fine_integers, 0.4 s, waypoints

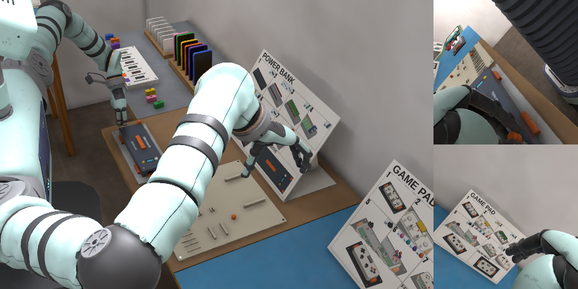R 478 -222 489, 0 0 -100, 100 0 0, 81, tips 13 -10 103, 18 89 104, 3 89 105. L 252 561 54, 0 0 -100, -21 98 0, 5, tips 12 -31 105, 21 -48 105, 5 -48 105. Base. Camera 217 -818 1064, 20 75 -63, 97 -24 2
47772,-22156,48887,22211,22213,29,8060,1262,-1027,10333,1783,8898,10428,339,8948,10526,25153,56059,5367,-3296,31233,-35,460,1214,-3088,10473,2057,-4785,10540,517,-4832,10509,0,0,0

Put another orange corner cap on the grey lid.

47794,-22139,48882,22212,22212,39,8060,1259,-1023,10334,1784,8896,10429,337,8946,10527,25173,56091,4622,-3298,31234,-17,0,1415,-4129,10155,1885,-4122,10293,457,-4439,10355,-8,1,-1
